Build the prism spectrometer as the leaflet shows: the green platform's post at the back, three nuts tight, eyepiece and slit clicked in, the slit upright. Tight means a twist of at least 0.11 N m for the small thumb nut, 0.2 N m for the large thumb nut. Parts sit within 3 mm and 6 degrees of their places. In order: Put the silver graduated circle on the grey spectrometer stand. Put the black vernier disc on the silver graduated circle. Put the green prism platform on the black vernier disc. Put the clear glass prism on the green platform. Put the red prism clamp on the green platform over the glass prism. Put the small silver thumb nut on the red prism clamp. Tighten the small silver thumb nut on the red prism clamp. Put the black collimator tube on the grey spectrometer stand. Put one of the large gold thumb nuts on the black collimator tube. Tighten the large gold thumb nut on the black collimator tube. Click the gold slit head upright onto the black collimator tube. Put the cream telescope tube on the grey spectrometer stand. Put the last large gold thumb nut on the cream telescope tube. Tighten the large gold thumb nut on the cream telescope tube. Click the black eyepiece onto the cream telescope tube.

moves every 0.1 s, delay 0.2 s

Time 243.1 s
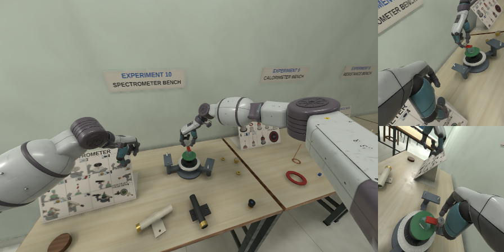C529 R497621417500600500400500501013t521536653i523583654m509555588e594540339 L428608365500600500481500402018t524469633i525414635m509446593e348589260 E491529

Rt500490502i500510502m499501508
Rt500478503i502522503m498514538
Rt500463501i505530502m497544559
Rt500462497i507530499m500569551
Ri507522497m502561525
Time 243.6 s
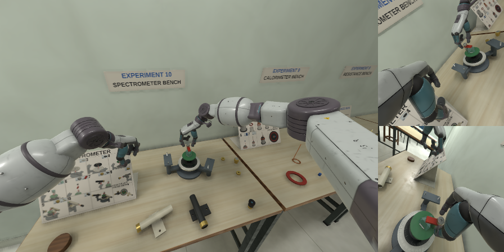C529 R497621417500600500400500501038t521520656i524598657m507558616e594540339 L428608365500600500481500402018t524469633i525414635m509446593e348589260 E491529

Rt500487497i506516497
Rm502514500
hold
hold
R500501499t500502501i500498500m500497499
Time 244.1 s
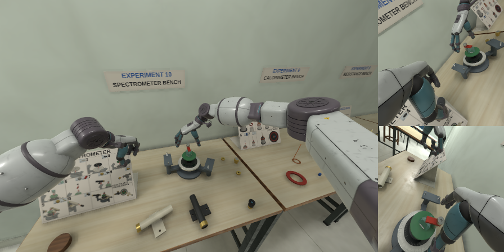C529 R497621417500600500400500501119t521487652i533627654m509629655e594540339 L428608365500600500481500402018t524469633i525414635m509446593e348589260 E491529

R500501499500500501500t500506501i500494500m500493499
R500500499t500509501i500492499m500490499
Rt500511501i500493499m500489500
Rt500511500i500493499m500489500
Ri500492500m500489500
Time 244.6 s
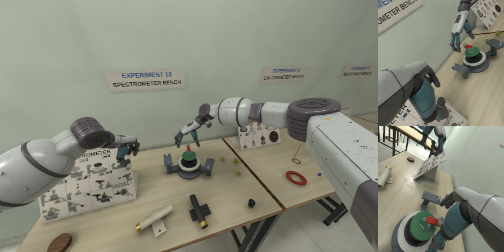C529 R496621417499600500400499501107t521493653i533618655m509622654e595540339 L428608364500600500481500402018t524469633i525414635m509446593e348589260 E491529

Ri500490500m500489500
Rt500501498i500489500m500489500
Rt500505500i500489500m500489500
Rt500508500i500489500m500489500
Rt500510500i500489500m500489500
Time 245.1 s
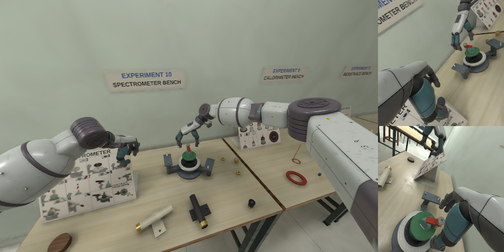C529 R496621417499600500400499501081t522503653i533604655m509604654e595540339 L428608365500600500481500402018t524469633i525414635m509446593e348589260 E491529

Rt500511500i500489500m500489500
Rt500511500i500489500m500489500
Rt500504500i500495500m500495500
Rt500504500i500495500m500495500
Rt500504500i500495500m500496500
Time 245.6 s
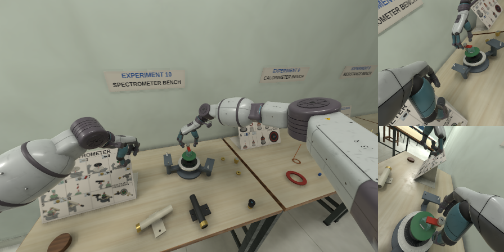C529 R497621417499600500400499501049t522518653i533587655m509587654e595540339 L428608365500600500481500402018t524469633i525414635m509446593e348589260 E491529

Rt500505500m500495500
Rt500506500i500495500m500495500
Rt500506500i500495500m500495500
Rt500506500i500495500m500495500
Rt500506500i500495500m500495500
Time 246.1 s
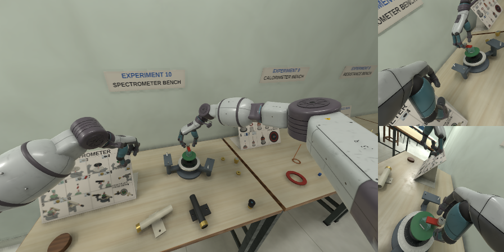C529 R496621417499600500400499501036t522524653i533580655m509580654e595540339 L428608365500600500481500402018t524469633i525414635m509446593e348589260 E491529

Rt500505500i500495500m500495500
Rt500505500i500495500m500495500
Rt500506500i500494500m500501500
Rt500506500i500494500m500501500
Rt500506500i500494500
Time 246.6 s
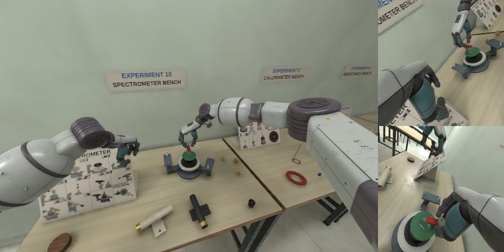C529 R496621417499600500400499501021t522532653i533573655m509574655e595540339 L428608365500600500481500402018t524469633i525414635m509446593e348589260 E491529

Rt499505500i500500499
Rt500506499i499495498m500497499
Rt502519494i498489495m499490496
Rt503525491i497485494m499487494
Ri497486495
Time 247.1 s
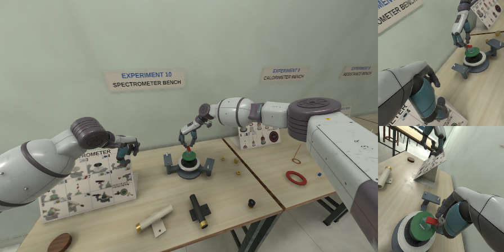C529 R496621417500600500400500501014t521538653i534570655m509575655e595540339 L428608365500600500481500402018t524469633i525414635m509446593e348589260 E491529

Ri497485495m499488495
hold
hold
R500500501500506500500t502523492m500487495
R500500501500512500500t502524492m500486494
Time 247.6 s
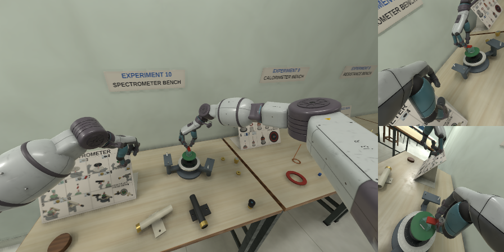C529 R496622417499600500400499501009t522541653i535566655m508574654e595540339 L428607365500600500481500402018t524469633i525414635m509446593e348589260 E491529

R500499500500514500500t503523492i496489495
R500500500500514500500t504526491i496488495m499485493e506484496
R500500501500513499500t505525491
R500500501501512499500i497489495
R500500502501512500500t506528489i496487494m500483492
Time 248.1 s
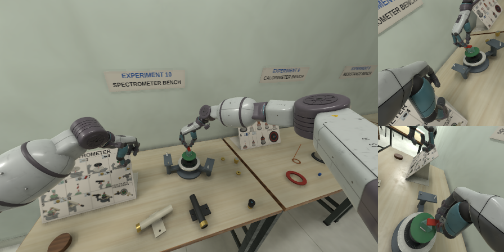C529 R496622417499600500402500522009t520541653i534565654m508575655e598534338 L428607365500600500481500402018t524469633i525414635m509446593e348589260 E491529

R501500501500511500500t507531487i496486493m500482491
R501500501500508500500t507533487m499481491
R501500501500505500500t508533487
R501499502500504500500i495487494
R500499502500504500500
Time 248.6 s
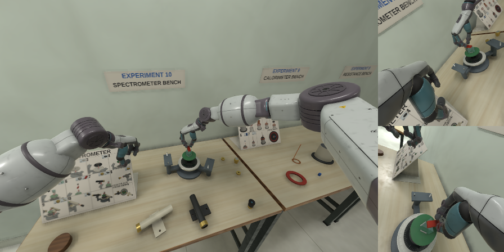C528 R496622417500600500408500539008t519541652i535563653m508575655e598528337 L428608365500600500481500402018t524469633i525414635m509446593e348589260 E491529

R500499502500504500500
R501499502500503500500
R500500501500500500500
hold
hold
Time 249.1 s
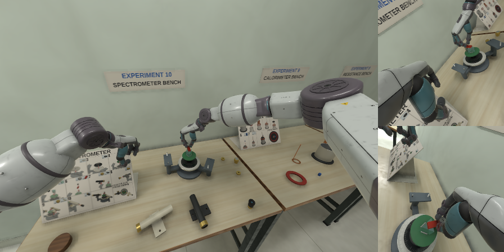C528 R496622416499600500410499544008t519541652i533564654m507575655e598527336 L428607365500600500481500402018t524469633i525414635m509446593e348589260 E491529

Rt509532487m501480490
hold
Rt508526491i497488495m500484492
Rt502511497i499495498m499493497
Rt499500500i500499500m498500500
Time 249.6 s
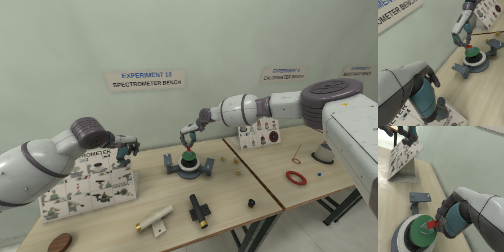C529 R496622416499600500410499543009t520541653i534565654m510575655e598527336 L428608365500600500481500402018t524469633i525414635m509446593e348589260 E491529

Ri499500500m499500500
Rt500500499i499501500m499500500
Rt501500499m499501499
Rt501498499i500502499m499503499
Rt501495500i500510500m500507499
Rt502491501i501515500m501509500
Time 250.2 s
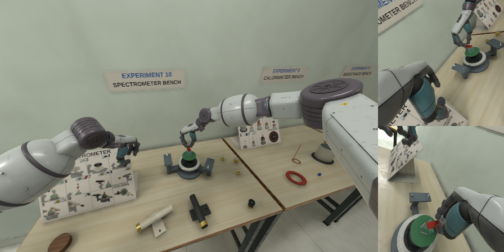C529 R496622416499600500410499543014t518538652i534567655m507577655e598527336 L428608365500600500481500402018t524469633i525414635m509446593e348589260 E491529

Rt502490501i500518499m502510500
Ri499515500
Rt501497500i499508500m501503500
Ri500502501m501500500
hold
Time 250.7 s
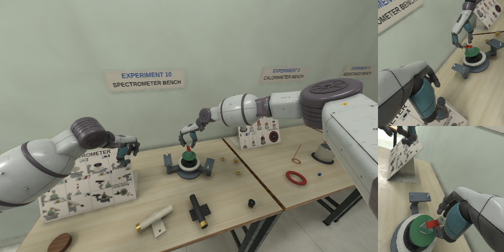C529 R496622417499600500410499543041t521528653i533588654m509589654e598527336 L428608365500600500481500402018t524469633i525414635m509446593e348589260 E491529

Rm500499500
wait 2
R500500500500494500500
R500500500500489500500
R501501500500486500500
R501500501500484500500
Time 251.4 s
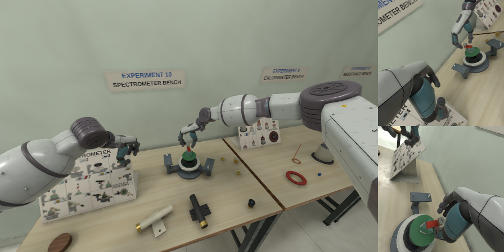C528 R496622417500600500406500535041t521527653i534589655m509588654e599531337 L428608365500600500481500402018t524469633i525414635m509446593e348589260 E491529

R500500500500483500500e494516504
R500500500500484500500
R499499501500486500500
R500500501499488500500
R500500500499493500500
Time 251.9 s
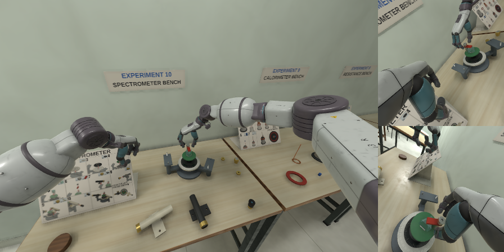C529 R497621417500600500400500507041t521527653i534589655m509588654e596539338 L428608365500600500481500402018t524469633i525414635m509446593e348589260 E491529

hold
hold
Rt500501500i500498500m500499500
Rt500504500i500495500m500496500
Ri500495500m500496500
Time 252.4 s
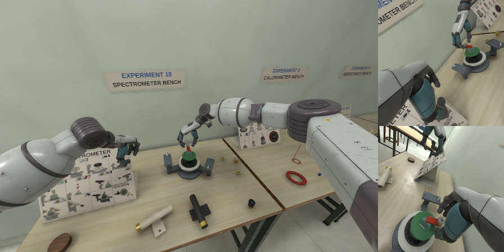C529 R497621417500600500400500501040t521527653i534588655m509588654e595541339 L428608365500600500481500402018t524469633i525414635m509446593e348589260 E491529

Rt500504500i500495500m500496500
Rt500503500i500495500m500496500
Rt500503500i500495500m500496500
Rt500503500i500495500m500496500
Rt500503500i500495500m500496500
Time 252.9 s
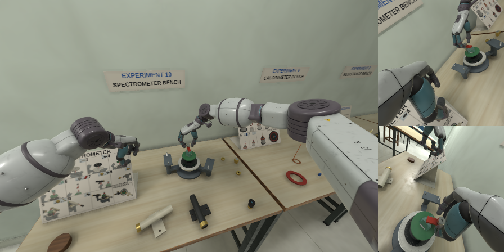C529 R497621417500600500400500501028t521533653i534580655m509582654e595541339 L428608365500600500481500402018t524469633i525414635m509446593e348589260 E491529

Rt500503500i500495500m500496500
Rt500504500i500495500m500496500
Rt500504500i500495500m500495500
Rt500504500i500495500m500495500
Rt500499500i500494500m500501500
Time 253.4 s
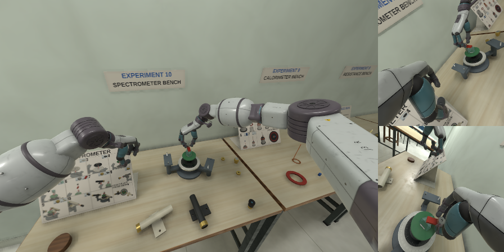C529 R497621417500600500400500501017t522537653i534573655m509576655e595541339 L428608365500600500481500402018t524469633i525414635m509446593e348589260 E491529

Rt501512497i499494498m500495498
Rt502525491i497489495m499489494
Rt503528490i497489494m499487494
Rt502523492i498491496
Ri498490496m499487494
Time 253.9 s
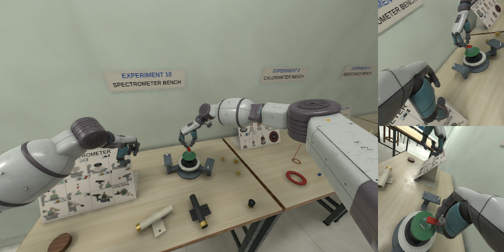C529 R497622416500600500400500501011t522541652i533568654m508575654e595541339 L428608365500600500481500402018t524469633i525414635m509446593e348589260 E491529

Rt502526491i498489496m499485494
Rt502525491
Rt502526491
Rt503530488i497488495m500482491
R500500501500505500500t503532487i497488495m500481491
R500500501500511499500t503533487i497487495m499480491
R500500500500514499500e507485496
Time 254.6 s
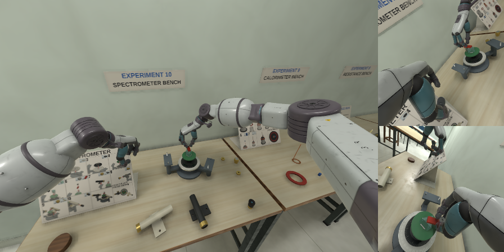C529 R497621417500600500400500501009t522542652i534567653m509575655e595541339 L428607365500600500481500402018t524469633i525414635m509446593e348589260 E491529

R500500501501514500500
R500500501501513500500i497490496m500478490
R501500502500513500500
R501500502500512500500
R501500502500511500500e499482498
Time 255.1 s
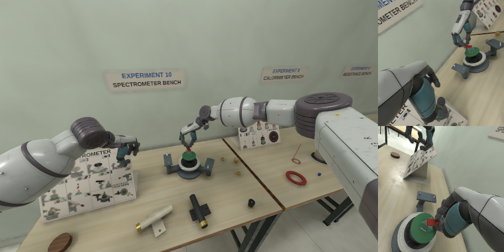C528 R496621417500600500403500525007t521542652i534563653m509577656e599534337 L428608365500600500481500402018t524469633i525414635m509446593e348589260 E491529

R501500502500509500500i498493496m496476488
R501500502500506499500
R501500502500504499500
R501500502500504500500
R501500502500504500500
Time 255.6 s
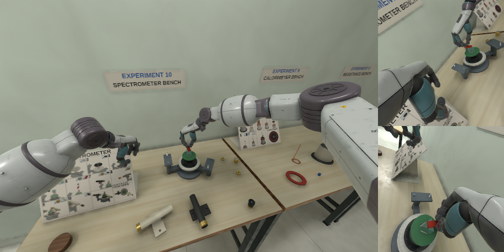C528 R496622417500600500408500539007t520542652i534563652m509577656e598528337 L428608365500600500481500402018t524469633i525414635m509446593e348589260 E491529

R501500502500503500500t507532487i497494498
R501500502500503500500
R501500502500504499500
R501500503500504499500
R501500503500504500500m499475487e500498500
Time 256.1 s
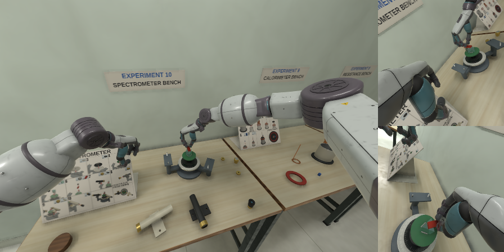C528 R497622416499600500410499545007t519543652i533563653m508577656e598525336 L428608365500600500481500402018t524469633i525414635m509446593e348589260 E491529

R501500503500504500500e500499500
R502500503500503499500e499497500
R502500503500503499500t500529487i499497498m496474486
R502500503500503500500
R503500504500503500500
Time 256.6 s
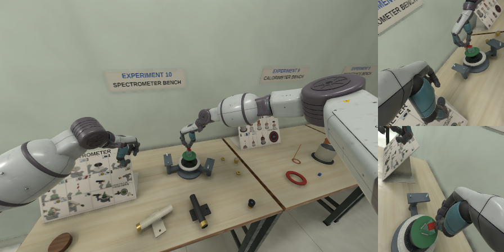C528 R496621416500600500413500550004t525545652i532561652m513577655e598524336 L428607365500600500481500402018t524469633i525414635m509446593e348589260 E491529

R505500504500503499500t496525490i498488496m493476489
R505499504500503499500e501498499
R505500503500503500500
R506501503500505500500t497530487i497486494m493475488
R506501503500507499500t498531486m493476489e499493499
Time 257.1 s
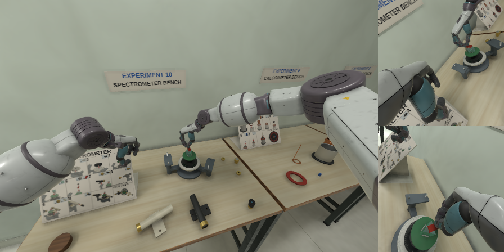C528 R496621416500600500416500554000t529548652i532562653m514574655e598523336 L428607365500600500481500402018t524469633i525414635m509446593e348589260 E491529

R506501503500507499500e499494499
R508501504500507499500e500494498
R501501500500498500500t498530486i499485493m503477487e500502500
Rt497529486e501504501
R502501500m503481491
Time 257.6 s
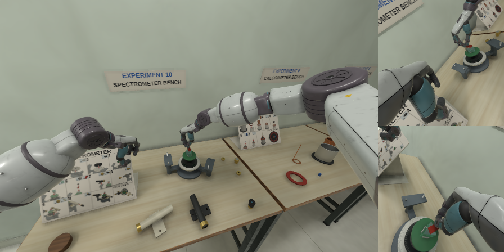C528 R495621416500600500421500561000t529550652i531562653m504573655e597521336 L428608365500600500481500402018t524469633i525414635m509446593e348589260 E491529

hold
Rt495525488m499484492
R501499499500500500500i494482493m498483492
hold
Ri493481492
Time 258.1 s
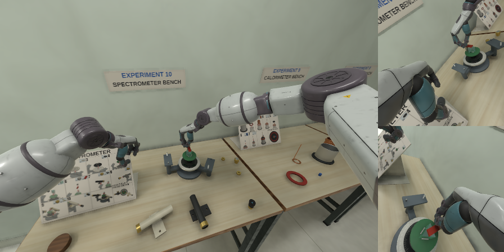C529 R494621416499600500419500558000t531553650i536566655m509568654e597521336 L428607364500600500481500402018t524469633i525414635m509446593e348589260 E491529

Rt495527487i493480491
Rt497525489i494482492m498486493
Rt494511495i497493497m499497497
Rt491488501i497511500m501513500
Rt491475503i500518500m501524502
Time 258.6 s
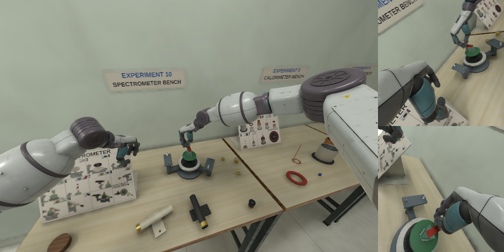C529 R494621416499600500419499558000t531553651i537566655m507565653e597521336 L428607364500600500481500402018t524469633i525414635m509446593e348589260 E491529

Rt492474503i499518499m501522501
R504501501t491472503i499514500m500513501
Rt493483501m501503500
Rt498496500
Rt500502500m500499500
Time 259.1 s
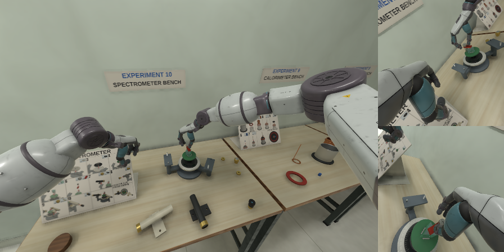C528 R494621416499600500419500558041t522527653i534586655m509589654e597521336 L428607364500600500481500402018t524469633i525414635m509446593e348589260 E491529

Rt501504500
Rt501503500
hold
hold
hold
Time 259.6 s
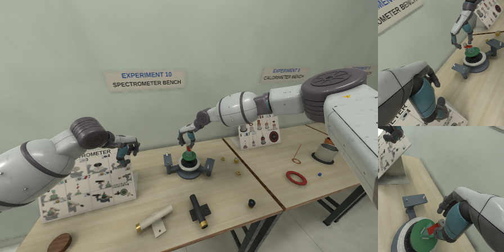C529 R494621416499600500419500558041t521527653i534588655m509588655e597521336 L428607364500600500481500402018t524469633i525414635m509446593e348589260 E491529

hold
R501501500500494500500
R503502500500488500500
R505503500500484500500
R504501501500483500500
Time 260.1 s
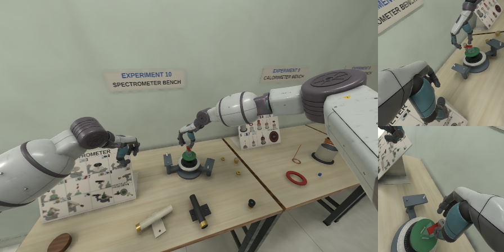C528 R495621416500600500415500553040t521528653i534588655m509588655e599526336 L428607364500600500481500402018t524469633i525414635m509446593e348589260 E491529

R503500501500482500500e501524502
R501501500500482500500
R501500500500482500500
R501501500499483500500
R502501501499484500500e490512505
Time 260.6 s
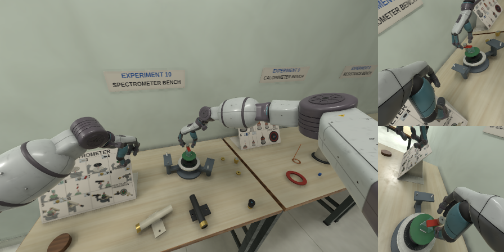C529 R496621416500600501403500523040t521528653i534588655m509588655e599539337 L428607365500600500481500402018t524469633i525414635m509446593e348589260 E491529

R502501502500486500500
R501500501500492500500
hold
hold
Rt500502500i500497500m500498500
